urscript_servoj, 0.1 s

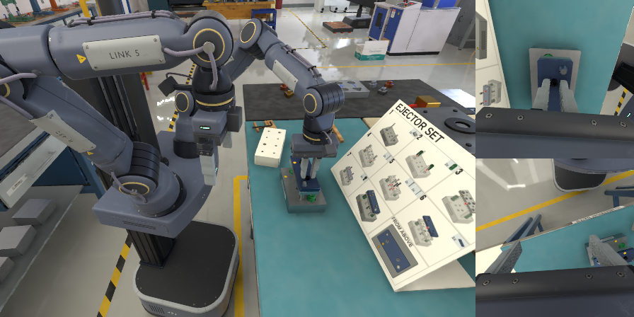R joints -18 -10 -1 103 -19 93 17, 302 -243 280, 0 0 -100, 0 100 0, 110. L joints -22 52 23 69 -34 78 153, 499 -60 118, 0 0 -100, -98 -21 0, 16. Torso joints 479. Base. Camera 433 -616 589, -19 76 -62, 97 22 -2
servoj([-0.3127, -0.1792, -0.0148, 1.7954, -0.3375, 1.6297, 0.2963]) # right
rq_move(0) # right
servoj([-0.3886, 0.9089, 0.3986, 1.2127, -0.6007, 1.3543, 2.6764]) # left
rq_move(219) # left
set_torso([0.479])
set_base([0.000, 0.000, 0.0000])

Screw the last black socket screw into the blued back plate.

servoj([-0.3917, 0.9158, 0.3817, 1.2213, -0.5951, 1.3357, 2.7301]) # left
rq_move(255) # left
set_base([0.000, 0.000, -0.0001])
